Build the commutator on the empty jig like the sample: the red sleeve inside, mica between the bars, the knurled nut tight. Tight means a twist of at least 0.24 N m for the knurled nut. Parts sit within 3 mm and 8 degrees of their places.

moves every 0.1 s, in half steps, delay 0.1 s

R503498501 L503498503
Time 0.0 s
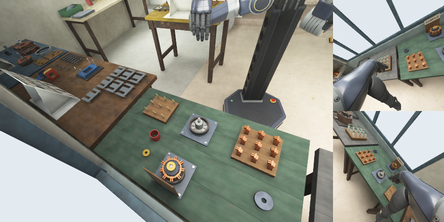C551 R529576415500600500484500401096t515488623i521606624m504606625r487607622l472604602e529591479 L611569358500600500516500599096t515512623i521394624m504394625r487393622l472396602e640584413

B502498498
B507493494
L500500500 B514486488
B522479482
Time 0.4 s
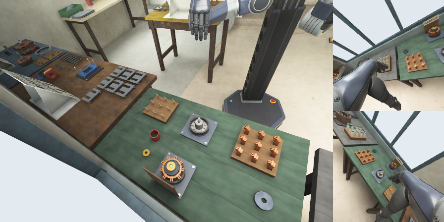C551 R527576416499600500483500401096t515488623i521606624m504606625r487607622l472604602e527591479 L608569358500600500517500599096t515512623i521394624m504394625r487393622l472396602e638584412

B528472477
R497502499 B533466473
B537462469
B541458465
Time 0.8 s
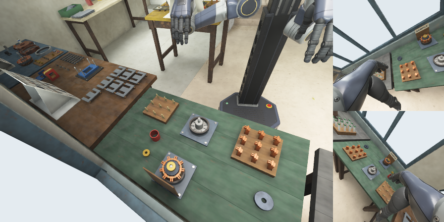C551 R506576414500600500476500403096t515488623i521606624m504606625r487607622l472604602e514591478 L583569351500600500525500597096t515512623i521394624m504394625r487393622l472396602e620584404

B544455462
B545453461
B546452460
B546452461
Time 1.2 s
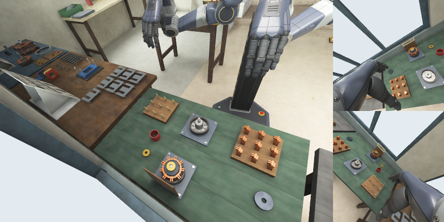C551 R476577417500600500464500407096t515488623i521606624m504606625r487607622l472604602e492591480 L545569344500600500536500593096t515512623i521394624m504394625r487393622l472396602e589584394

B544454462
B541457464
B538461467
B534466472
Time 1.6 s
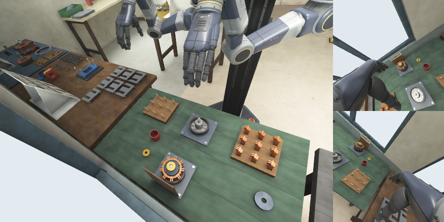C551 R447577423500600500454500411096t515488623i521606624m504606625r487607622l472604602e470591483 L507569343501600500546500589096t515512623i521394624m504394625r487393622l472396602e555584387

B529471476
B523477481
B516484486
B509491492
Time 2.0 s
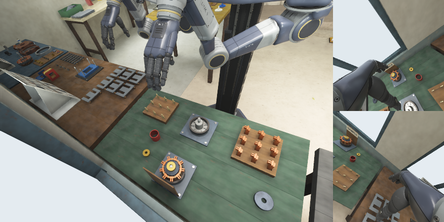C551 R429577428500600500448500415096t515488623i521606624m504606625r487607622l472604602e455591487 L484569344501600500552500585096t515512623i521394624m504394625r487393622l472396602e533584384

hold
hold
hold
hold
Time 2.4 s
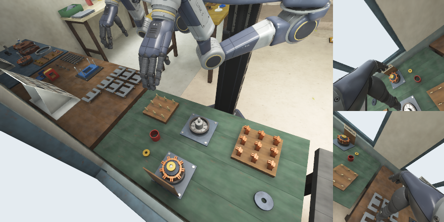C551 R429576429500600500447500415096t515488623i521606624m504606625r487607622l472604602e453590488 L482569345500600500553500585096t515512623i521394624m504394625r487393622l472396602e529584384

hold
hold
hold
hold
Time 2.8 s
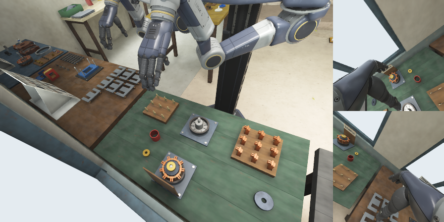C551 R428577429500600500447500415096t515488623i521606624m504606625r487607622l472604602e453591488 L481569344501600500553500585096t515512623i521394624m504394625r487393622l472396602e530584384

hold
hold
hold
Ri501500500r500495501
Rm501500500r500472499l501485506
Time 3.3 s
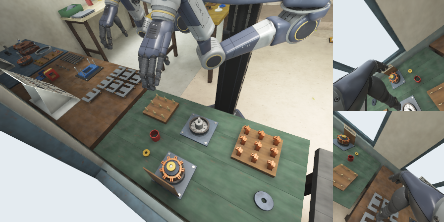C551 R428576429500600500447500415096t515488623i521606624m504606625r487607622l472604602e453591488 L481569344500600500553500585096t515512623i521394624m504394625r487393622l472396602e530584384

Ri502500500m502500500r501440477l505454502
Rr502443452l507437477
Rr505469448l506455454
Rr502494470l504484459
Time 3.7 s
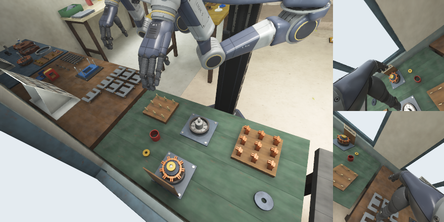C551 R428576429500600500447500415096t515488623i523605624m506606625r489547598l474555602e453591488 L481569344500600500553500585096t515512623i521394624m504394625r487393622l472396602e530584384

Rr500500490l500500480
Rr500500498l500501494
Rr500500498l501500497
Li499500500m500513500r500505501
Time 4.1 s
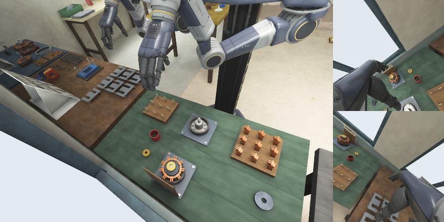C551 R428576429500600500447500415096t515488623i523606624m506606625r490540567l478539561e453591488 L481569344500600500553500585096t515512623i521394624m504394625r487393622l472396602e530584384

Li496500500m500539491r500528499l501515506
Li495500500m501556468r501560478l505546502
Li496500500m502545454r502558452l507563477
Lm502521461r504532448l506545454
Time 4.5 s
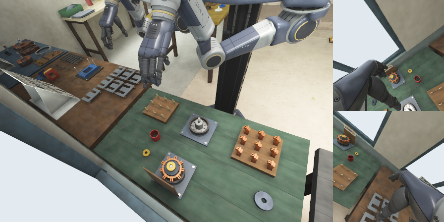C551 R428576429500600500447500415096t515488623i523606624m506606625r490540566l479539559e453591488 L481569344500600500553500585082t515512623i518394624m504435614r486428618l473417609e530584384

Lr502506468l503516461
Ll501501482
Lr500500498l500499494
R505502496t500506501i500490501m500493500 L508502499t500494501i499511501r500500499l501500496
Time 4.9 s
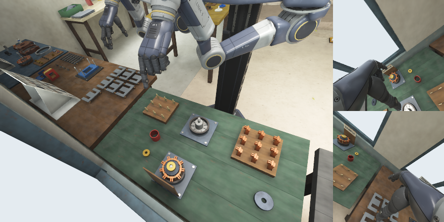C551 R428576429500600500447500415096t515488623i523606624m506606625r490540566l479539559e453591488 L481569344500600500553500585072t515512623i516395624m506456575r490459567l478461564e530584384

R509510481500498500500t500512501i500485501m500488500e505500507 L518510497t500488501i499517501e500512511
R516522465500496500500t500513501i501487500m500488500e509496516 L533520495t500487501i500515501e501524523
R525534450500496500500t500512500i501496500m500488500e509498516 L549530492t500487500i500513500l500500499e504534529
R529542440500496500500t500505500i500496500m500495500 L559536490t500487500i500513500e506540530
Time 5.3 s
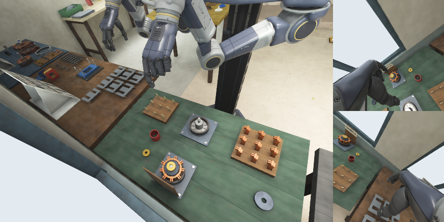C551 R429579424500600500448500414079t515499624i523591625m506595625r490540566l479539559e454590489 L485572344500600500553500585053t515501624i515411625m506456575r490460566l479461560e530587386

R526544434498494501500t500504500m500495500 L563538489t500487500i500512500e510540524
R525544431498494501500t500506500i500496500m500498500 L560540488t500488500i500512500e512540519
R523544431500494500500t500502500i500499500 L558540488t500489500i500510500e511534521
R525544435500494500500 L559540490t500491500i500505500e510528533
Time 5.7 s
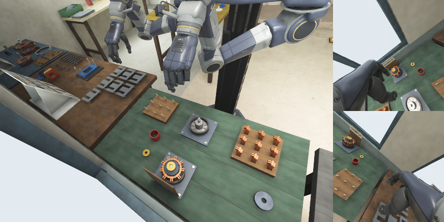C551 R435589410500600500452500412066t515506624i524587625m506588625r490540566l479539559e452594486 L498580341500600500553500585030t515486624i515426625m506456575r490460566l479461560e532596391

R528542438498496501500 L559538490i500501500e508522538
R530542437498496501500 L560538492t500494499i501509498m500500499r500500499l500500499e508516540
R529542435498494501500 L561540489t500499500i500502500r499500500l500499500e510512539
R526542434500494500500 L560540488t500496499i500503499e510508539
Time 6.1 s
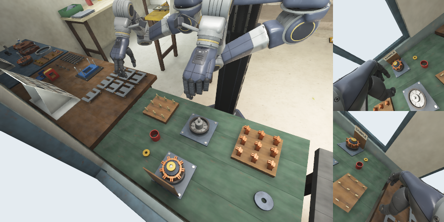C551 R440599395500600500455500411065t515507624i524587625m506588625r490540566l479539559e450598478 L510589339500600500553500585017t515476624i515433625m506456574r490460566l479461559e534602399

R526542434500494500500 L560540488t501484496i502512496m500500498r500500498l500500498e508502538
R527542436498494501500 L561538489t500499500i500499500m500500501r500500501l500501500e505498537
R525542435499494503500 L559538490t500495499i500505499m500500499r500500499l501500499e503492533
R522542434e498524449 L559538490t499507502i498491502m500500501r500500501l501500501e504494524
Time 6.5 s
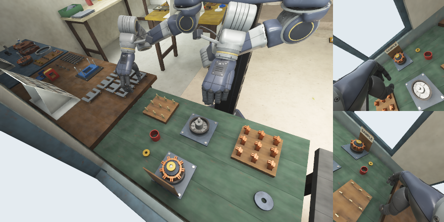C551 R445609381500600500460500408065t515507624i524587625m506588625r490540566l479539559e448602468 L523598336500600500553500585003t516466622i517442623m507456573r490460565l478461558e536602408

R524544433500496500500 L559538490i499494502
R526544434500494500500 L559540490r500500501l500500501
R526544434498494501500 L561540489e507522491
R525544437498494501500 L561540489
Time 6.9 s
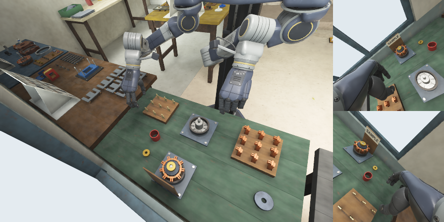C551 R450619366500600501463501407065t515507624i524587625m506588625r490540566l479539559e447606457 L536607333500600500553500585013t515473624i515433626m507456574r490460566l479461559e537604410

R525544437498494501500 L560540488
R526544434498494501500 L560538488
R526542434498494501500 L560536488
R524538440500496500500e505502455 L554534490
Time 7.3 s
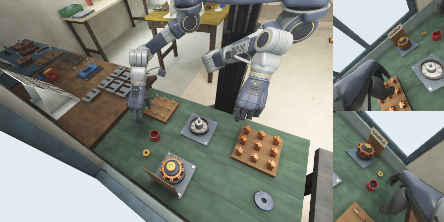C551 R455630351500600500468500405065t515507624i524587625m506588625r490540566l479539559e448610446 L549616331500600500553500585014t515473624i515433626m507456574r490460566l479461560e539609406

R521528452500496500500 L543528493
R515516470 L528518495
R508506488 L514508498
hold
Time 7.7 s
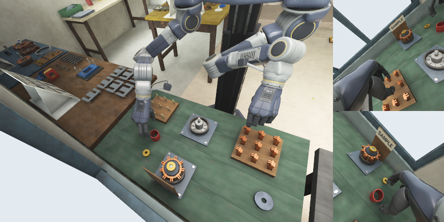C551 R459636340500600501471501404065t515507624i524587625m506588625r490540566l479539559e449610437 L558623328500600500553500585014t515473624i515433626m507456574r490460566l479461560e540612402

hold
hold
hold
hold
R504498500
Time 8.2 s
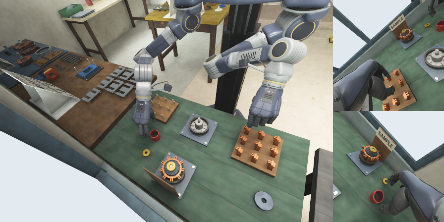C551 R459637340500600500471500404065t515507624i524587625m506588625r490540566l479539559e450610437 L558623328500600500553500585014t515473624i515433626m507456574r490460566l479461560e540613402

R505496502
L504498500
hold
hold
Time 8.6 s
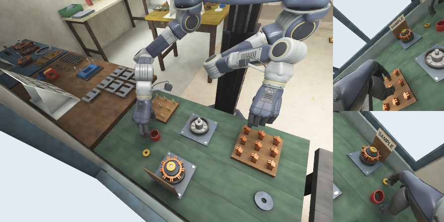C551 R460636340500600500471500404065t515507624i524587625m506588625r490540566l479539559e450610437 L558623328500600500553500585014t515473624i515433626m507456574r490460566l479461560e540613401

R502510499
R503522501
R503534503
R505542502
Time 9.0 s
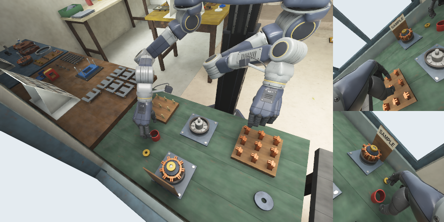C551 R460640340500600500471500404065t515507624i524587625m506588625r490540566l479539559e450611438 L558623328500600500553500585014t515473624i515433626m507456574r490460566l479461560e540613401

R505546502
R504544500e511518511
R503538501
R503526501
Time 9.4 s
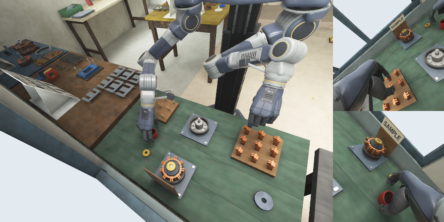C551 R460650340500600500471500404065t515507624i524587625m506588625r490540566l479539559e453616440 L558623328500600500553500585014t515473624i515433626m507456574r490460566l479461560e540613401

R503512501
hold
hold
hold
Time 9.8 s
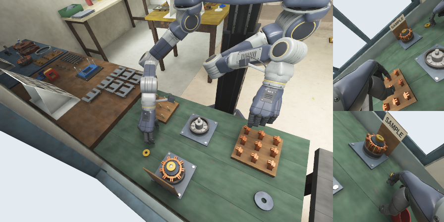C551 R460653340500600500471500404065t515507624i524587625m506588625r490540566l479539559e454618441 L558623328500600500553500585014t515473624i515433626m507456574r490460566l479461560e540613401

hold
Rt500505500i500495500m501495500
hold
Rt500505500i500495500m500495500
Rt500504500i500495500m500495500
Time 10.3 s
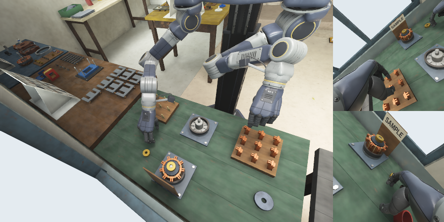C551 R460652340500600500471500404057t515511624i524583625m507583625r490540566l479539559e454618441 L558623328500600500553500585014t515473624i515433626m507456574r490460566l479461560e540613401

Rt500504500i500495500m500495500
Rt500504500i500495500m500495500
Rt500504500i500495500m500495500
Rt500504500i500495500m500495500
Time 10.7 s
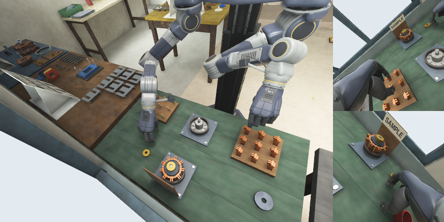C551 R460652340500600500471500404046t515515624i524577625m506577625r490540566l479539559e454618441 L558623328500600500553500585014t515473624i515433626m507456574r490460566l479461560e540613401

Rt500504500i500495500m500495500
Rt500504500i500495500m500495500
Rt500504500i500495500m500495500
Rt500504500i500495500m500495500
